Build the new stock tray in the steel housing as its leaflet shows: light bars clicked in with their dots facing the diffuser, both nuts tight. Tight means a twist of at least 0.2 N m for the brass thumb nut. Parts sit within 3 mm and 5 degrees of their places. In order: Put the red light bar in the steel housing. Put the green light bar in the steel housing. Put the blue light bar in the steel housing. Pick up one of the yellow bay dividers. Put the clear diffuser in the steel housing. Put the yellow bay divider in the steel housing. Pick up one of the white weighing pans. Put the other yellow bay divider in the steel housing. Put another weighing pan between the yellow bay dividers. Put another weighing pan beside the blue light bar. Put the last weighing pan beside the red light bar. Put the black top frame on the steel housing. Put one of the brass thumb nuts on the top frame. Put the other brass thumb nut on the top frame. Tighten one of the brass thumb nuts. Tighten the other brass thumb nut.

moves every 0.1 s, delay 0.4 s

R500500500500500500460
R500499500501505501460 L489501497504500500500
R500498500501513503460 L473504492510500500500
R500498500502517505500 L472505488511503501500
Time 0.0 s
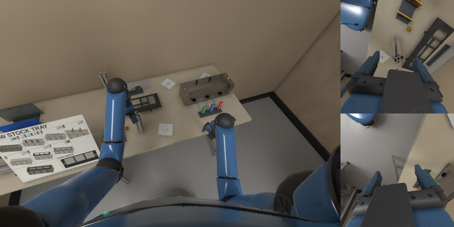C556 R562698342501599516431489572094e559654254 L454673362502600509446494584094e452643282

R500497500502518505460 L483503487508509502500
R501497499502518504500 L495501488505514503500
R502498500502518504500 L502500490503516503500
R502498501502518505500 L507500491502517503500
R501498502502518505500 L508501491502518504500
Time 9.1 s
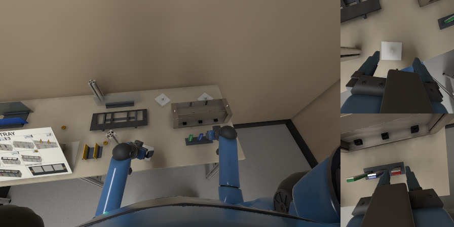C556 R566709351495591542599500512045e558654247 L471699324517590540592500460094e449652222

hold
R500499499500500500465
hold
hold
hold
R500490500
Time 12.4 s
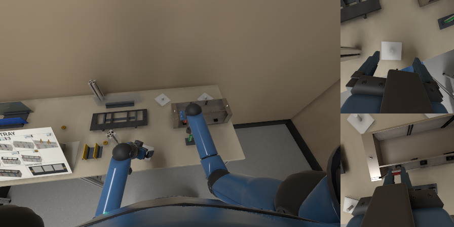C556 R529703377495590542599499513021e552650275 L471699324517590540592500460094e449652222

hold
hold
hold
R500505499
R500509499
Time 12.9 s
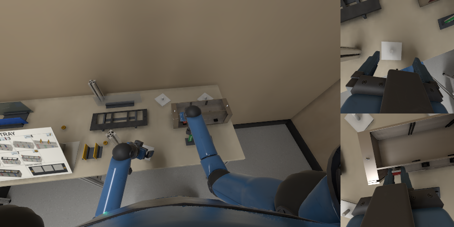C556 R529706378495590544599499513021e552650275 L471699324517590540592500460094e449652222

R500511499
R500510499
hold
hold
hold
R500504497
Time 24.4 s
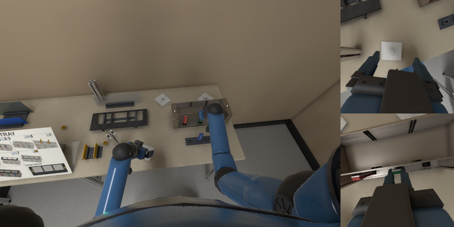C556 R556708381494591542599500514022e559650276 L471699324517590540592500460094e449652222

hold
R501486493
R501472485500500500506
R499472475
R497478466500501500500
R494485458
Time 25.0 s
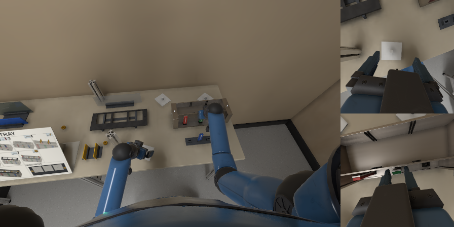C556 R556705380494591542599500514038e559651275 L471699324517590540592500460094e449652222

R492490453
R491492451
R491494452500501500500
R494502461
R496509474
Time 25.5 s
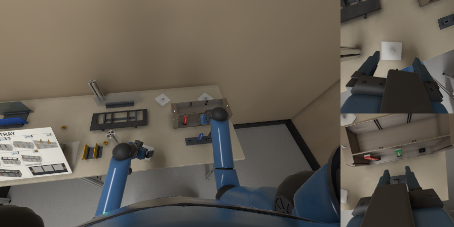C556 R554693360495591542599500513044e558654257 L471699324517590540592500460094e449652222

R498510487
R499507496
hold
hold
hold
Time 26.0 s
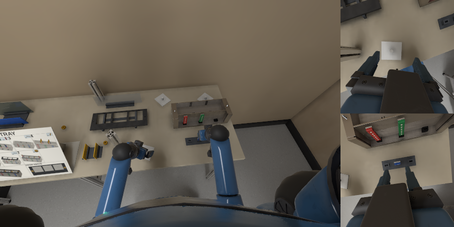C556 R551695343495590542599500512044e559653239 L471699324517590540592500460094e449652222

hold
hold
R500513507
R501526514
R501524512
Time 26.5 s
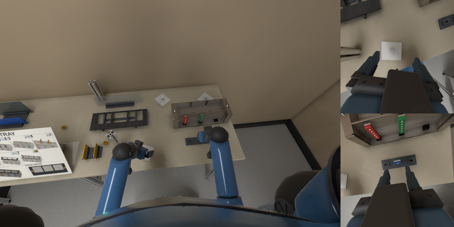C556 R551695342495591542599500512044e559653239 L471699324517590540592500460094e449652222

R500516508
R499513506
R499512505
R499507503
R500502501
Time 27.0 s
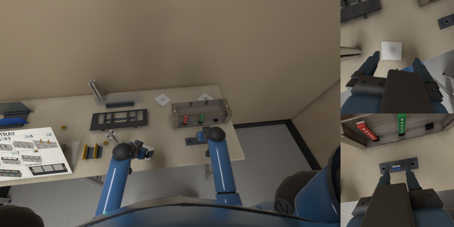C556 R551705347495591542599500512044e559654242 L471699324517590540592500460094e449652222

hold
R500500500500500500460
R500499500500500500460
R500499500500500500460
hold
R500500499500500500462
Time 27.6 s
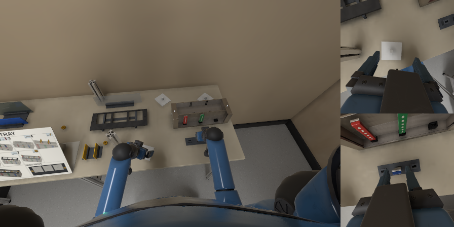C556 R551709349495591542599500512044e559654244 L471699324517590540592500460094e449652222

hold
hold
hold
R500491500
R500482501
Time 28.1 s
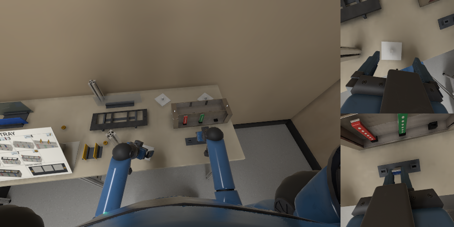C556 R551708349495591542599500512021e559654244 L471699324517590540592500460094e449652222

R502479502
R506480506
R517484517
R527488528
R532490533
R533491533
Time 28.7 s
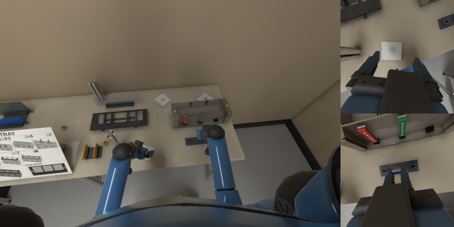C556 R552700350495591542599500512021e559654246 L471699324517590540592500460094e449652222

R533492533
R533492533500499500500
R533491532
R531494530
R521504521
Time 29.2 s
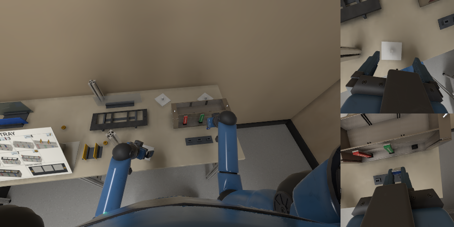C556 R569695367495591542599500512021e560653264 L470699324517590540592500460094e449652222

R511512511
R504511504
R500505501
R499502499
hold
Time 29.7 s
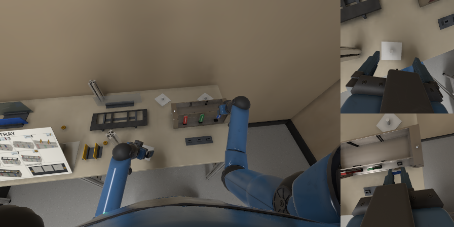C556 R582695380494591541599501513021e566649279 L470699324517590540592500460094e449652222

hold
hold
hold
hold
hold
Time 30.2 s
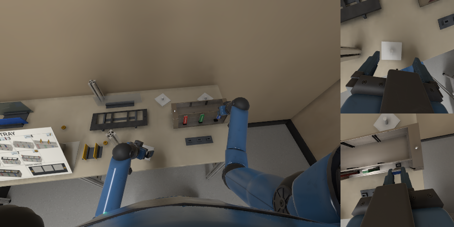C556 R582697381494591542599500513021e566649280 L471699324517590540592500460094e449652222

R499509505
R499518510
R500517508
R500512503501500499500
R500508501
R499507499
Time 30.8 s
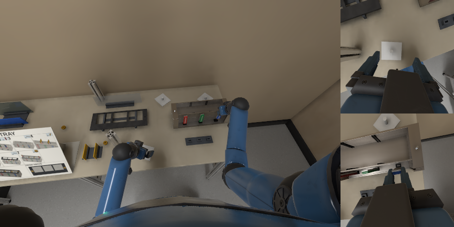C556 R582701384494591542599500513021e566648282 L471699324517590540592500460094e449652222

hold
R500503499
hold
hold
hold
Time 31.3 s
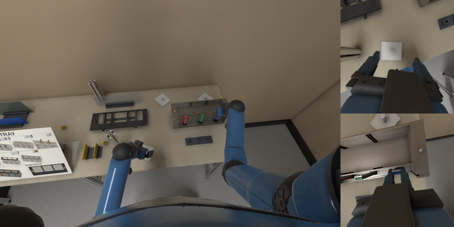C556 R582706385495590543599500513021e566648282 L471699324517590540592500460094e449652222

R500499500500500500500
R500501500
R500505500
R500508500
R500510500
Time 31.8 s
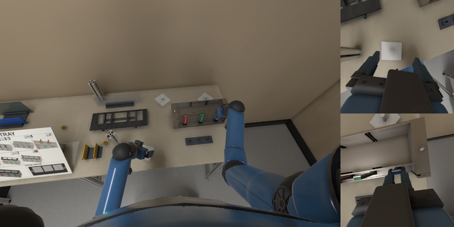C556 R582706384495591542599500513021e566648282 L470699324517590540592500460094e449652222

R501512500
hold
R500511499
hold
hold
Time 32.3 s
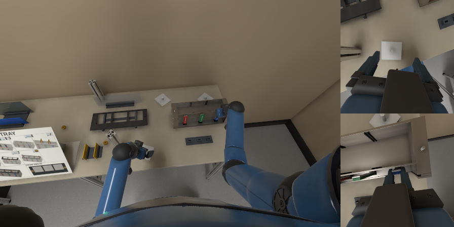C556 R582708386495590543599500513021e567648284 L471699325518590540592500460094e449653223

hold
R500505499
R500501499
R500499499
R500498499
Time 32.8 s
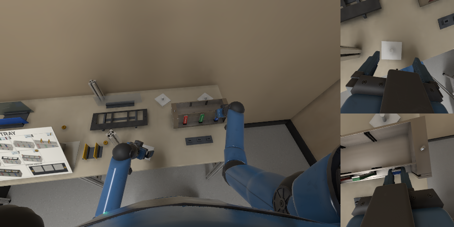C556 R582708386495590544599500513021e567648283 L471699325517590540592500460094e449653223

hold
R500497500
hold
hold
R500497499500500500517
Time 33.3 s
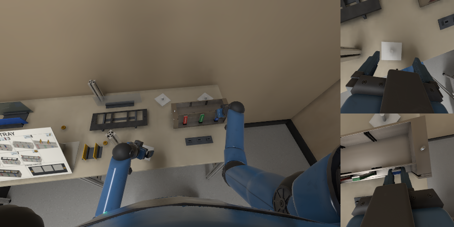C556 R582707384495590543599500513021e566648282 L471699324517590540592500460094e449652222

hold
hold
hold
R500499499
hold
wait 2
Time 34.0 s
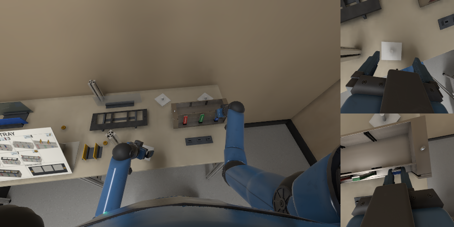C556 R582707384495590543599500513035e566648282 L470699324517590540592500460094e449652222

hold
R501485492 L495500482498499504460
R501471486 L490500466497499508460
R497471487500496497500 L492500471498499507460
R493475492500492494500 L496500485499499504460
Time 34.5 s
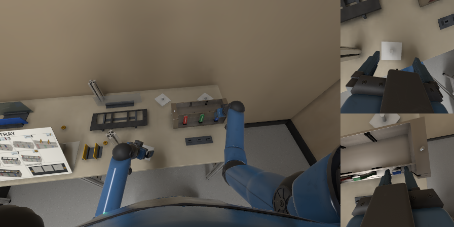C556 R582707384495590543599500513038e566648282 L470699324517590540592500460094e449652222

R489481498500489492500 L498500495499500501460
R487486503500486491500 L500500500500500500473
R485488505500485490500
R485487505501485489500
R485486503501485489500
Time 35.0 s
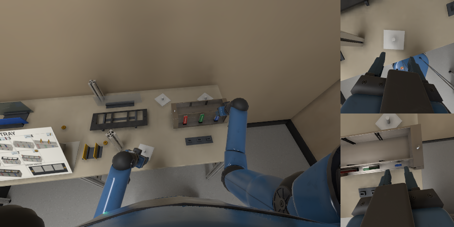C556 R579693380497590543597492524038e564650278 L467699313508593537592507461043e446650214

R486486502500486490500
R491490501500490493500
R495495501500495497500
R498499501500498499500
hold
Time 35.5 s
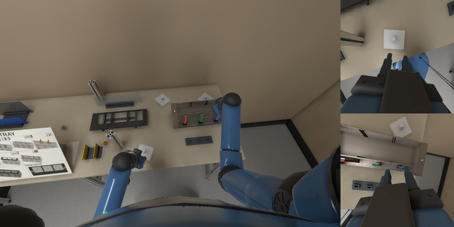C556 R572686381503590543584474548038e561649278 L467699313508593537592507461031e446650213

L500500500
hold
B501500501
B505503510
B513508527
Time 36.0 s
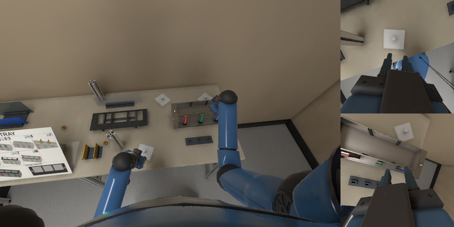C556 R570684382504590544579470554038e561649279 L467699313508593537592507461031e446650213

B521513543
B526516554
B528517558
B527517555
B521514544
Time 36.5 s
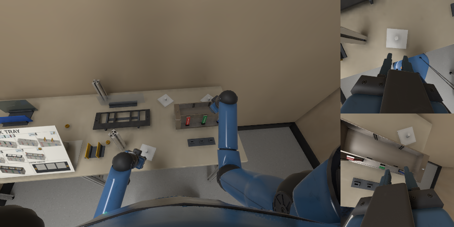C556 R569684383504590544579471553038e559650281 L466699314508592537592508461031e444650215

L501498496500500500500 B512508528
B505502513
B506501512
B513503524
B522506538
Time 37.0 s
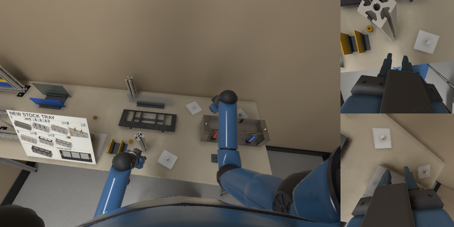C556 R571685381505590543579470554038e562649277 L468700312509593536592507461031e448650211

B528508548
B530509552
B529509550
B524507543
B517505532
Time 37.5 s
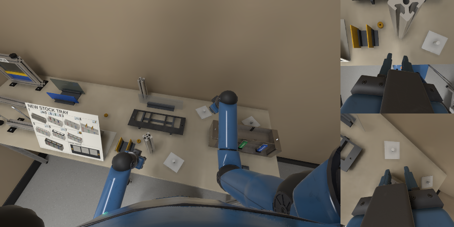C556 R569684383504590544579471553038e559650280 L467699314508593537592508461031e444650215

B508502517
hold
hold
hold
hold
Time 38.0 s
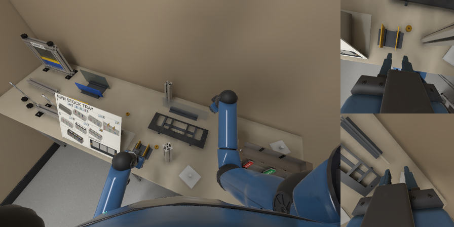C556 R570685382504590543579470554038e562649278 L468700312509593536592507461031e447650212

hold
hold
hold
L501499499
hold
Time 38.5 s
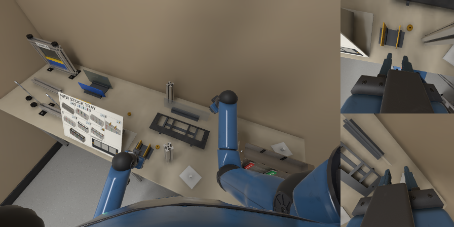C556 R570684382504590544579470554038e561649279 L467699313508593537592507461031e446650213

hold
L502505511501500497500
L505512528502500493500
L505513530503500493500
L503507518502501496500
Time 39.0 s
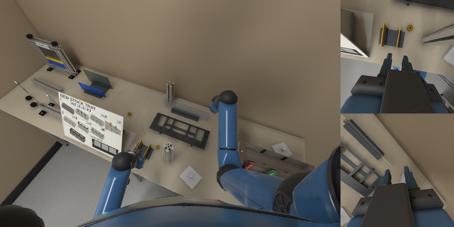C556 R570684382504590544579470554038e561649279 L467699313508593537592507461031e446650214

L502503507
hold
hold
hold
hold
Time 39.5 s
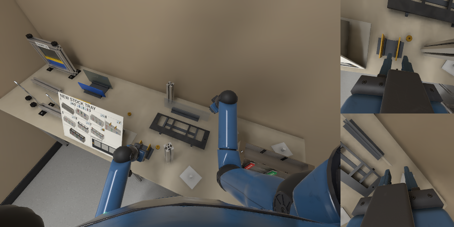C556 R570685382504590544579470554038e561649278 L469704323517590539592500461031e449652221

hold
L504515507500499499500
L507528513
L506525512
L504518508
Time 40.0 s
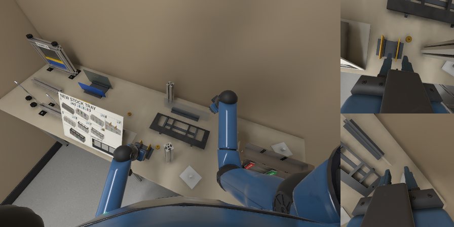C556 R570684382504590544579470554038e561649279 L470704324517590539592500461031e449652221

L503515506
L502513505
L501507503
hold
hold
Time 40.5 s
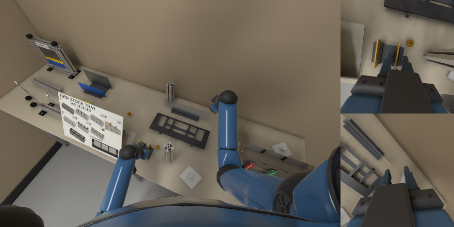C556 R570684382504590544579470554038e561649279 L472716329517590539592500461031e450653228

L500500500500500500470
hold
hold
hold
hold
hold
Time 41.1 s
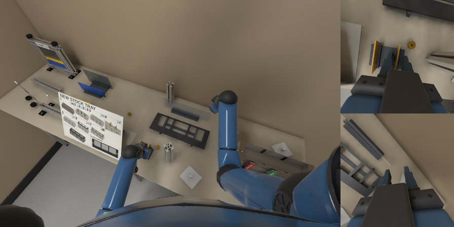C556 R570684382504590544579470554038e561649279 L473719330517590540592500461023e450653229

hold
hold
R494500500496494500492 L500490499
R488501500492488501500 L500481500
R486501501491487501500 L500479500
R486501501491487501500 L500479503
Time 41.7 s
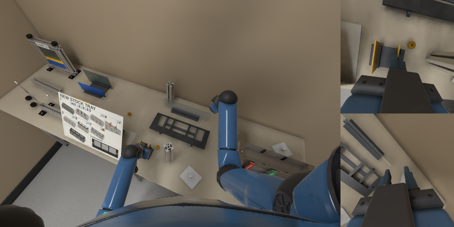C556 R570685382504590543578471555038e561649279 L473718330517590540592500461003e450653229

R486501500491487501500 L501477512500497500500
R486501500491487501500 L502474524500494500500
R487501500491486501500 L503473533500491500500
R487501501491486501500 L504474539499490500500
R488502500491487501500 L504474541499490500500
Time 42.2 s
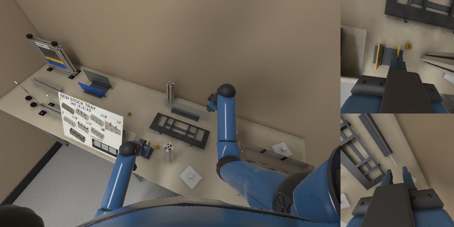C556 R562685382493596526562483577030e561646288 L473705334516590540593500465003e450654230

R490504500491488501500 L504473540500490500500
R492509500494491501500 L504473539500490500500
R493512500497495500500 L504473539500490500500
R496509499 L503473540500490500500
R499504499 L503474538500490500500
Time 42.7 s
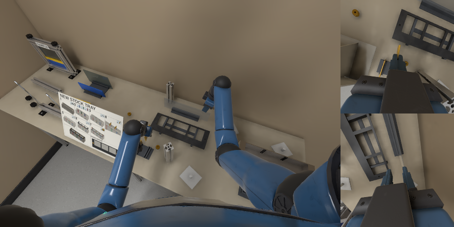C556 R555687382487599507541499591030e560640298 L475691356508590542599499483003e454653251

R500502500 L502482525500493501500
L501491513500496500500
L501496505
L500498500
hold
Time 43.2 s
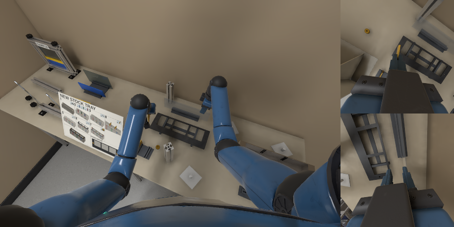C556 R554691382487599505538500592030e559640299 L476679374500591542600500499003e459647273

hold
hold
hold
R488505512502500506500
R476510523504500511500
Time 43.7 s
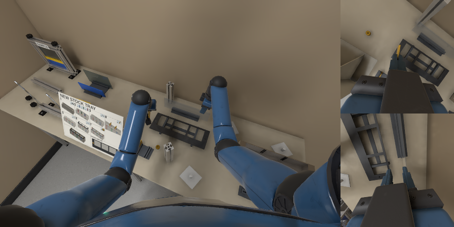C556 R554691382487599505538500592030e560640300 L476678375501591542600499500003e459646275

R472512527505500512500
R473512526505500512500
R480512518504500508500
R490513509
R494513503
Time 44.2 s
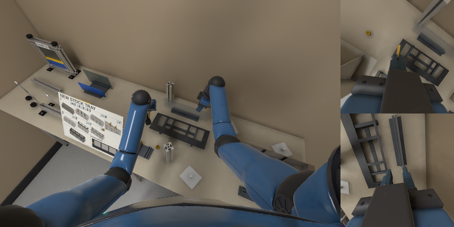C556 R545695390475596510538501592030e559636305 L476678375500591542600499500003e459646275

R495513502
R495514501
R496513502
R497507502
hold
